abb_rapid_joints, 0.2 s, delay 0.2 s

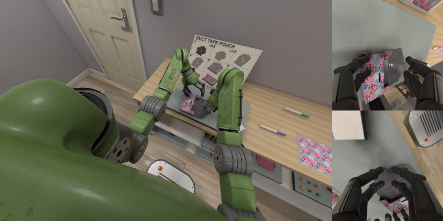R joints -21 3 75 36 124 143 -1, 538 -20 72, 6 2 -100, -83 56 -4, 17, tips 19 -16 147, 18 16 147, -18 16 147, -18 -16 146. L joints 4 15 62 32 163 134 -130, 604 101 82, 4 -52 -85, 5 -85 52, 79, tips 19 48 147, 18 -48 147, -18 -47 147, -18 48 147. Torso joints 593. Base. Camera 91 33 645, 46 26 -85, 49 -87 0
T_ROB_R: MoveAbsJ [-21.5,3.1,75.1,35.7,123.6,142.6,-0.7], vmax, fine, tool0;
T_ROB_R: g_MoveTo 16.8;
T_ROB_R: Set_thumb [18.6,-16.3,146.9];
T_ROB_R: Set_index [18.4,16.4,146.7];
T_ROB_R: Set_middle [-18.4,16.0,146.7];
T_ROB_R: Set_ring [-18.4,-15.6,146.4];
T_ROB_L: MoveAbsJ [3.8,14.6,62.0,32.1,163.2,134.0,-130.0], vmax, fine, tool0;
T_ROB_L: g_MoveTo 79.4;
T_ROB_L: Set_thumb [18.9,47.7,146.8];
T_ROB_L: Set_index [18.4,-47.8,146.7];
T_ROB_L: Set_middle [-18.4,-47.5,146.6];
T_ROB_L: Set_ring [-18.4,47.9,146.6];
Set_torso [592.9];
Set_base [0.0,0.0,0.0];

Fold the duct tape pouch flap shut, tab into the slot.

T_ROB_R: MoveAbsJ [-20.4,7.2,69.7,38.2,121.5,148.5,18.9], vmax, fine, tool0;
T_ROB_R: g_MoveTo 16.9;
T_ROB_R: Set_thumb [18.7,-16.2,147.1];
T_ROB_R: Set_index [18.4,16.6,146.9];
T_ROB_R: Set_middle [-18.4,15.7,147.0];
T_ROB_R: Set_ring [-18.4,-16.2,147.0];
T_ROB_L: MoveAbsJ [4.2,14.5,60.8,32.2,164.4,132.7,-129.9], vmax, fine, tool0;
T_ROB_L: g_MoveTo 94.0;
T_ROB_L: Set_thumb [18.9,46.9,146.5];
T_ROB_L: Set_index [18.4,-62.1,145.6];
T_ROB_L: Set_middle [-18.4,-63.4,145.6];
T_ROB_L: Set_ring [-18.4,48.2,146.6];
